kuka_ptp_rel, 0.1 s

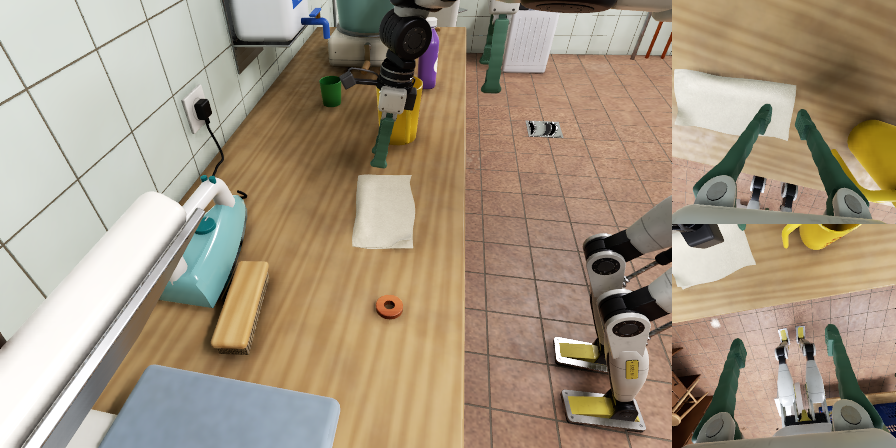R joints 153 -3 -115 94 -61 33 -172, 512 17 220, 0 0 -100, 0 -100 0, 124. L joints 124 1 -112 57 -72 6 -27, 717 99 68, 17 6 -98, 11 -99 -4, 38. Torso joints 439. Camera 600 881 567, 21 -72 -66, -97 -22 -7

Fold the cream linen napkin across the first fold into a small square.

R: PTP_REL {A1 -0.01, A2 0.05, A3 -0.02, A4 0.02, A5 0.01, A6 -0.01, A7 -0.03}
L: PTP_REL {A1 -0.53, A2 -1.42, A3 -0.65, A4 -3.91, A5 -0.82, A6 3.19, A7 -2.41}
